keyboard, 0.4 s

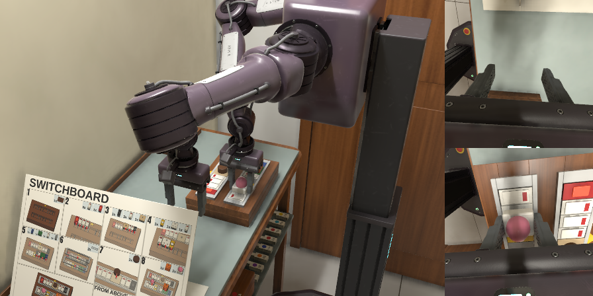R 44 843 1135, 0 100 1, -92 0 39, 42. L -94 754 938, 0 100 0, -92 0 39, 70. Base. Camera 935, -1 53 85, 100 1 0

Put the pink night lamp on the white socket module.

R> d1 r10 x1
